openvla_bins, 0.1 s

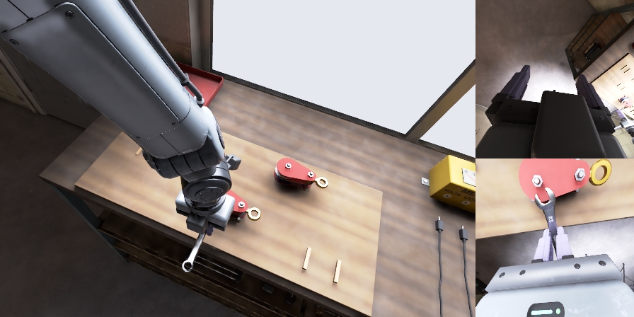R -66 140 562, -9 57 81, 93 33 -13, 13. L -677 -347 517, -9 57 82, 99 1 10, 94. Camera 632, 9 -57 -82

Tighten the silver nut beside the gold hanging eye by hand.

130 126 124 128 128 128 1 128 128 128 128 128 128 255
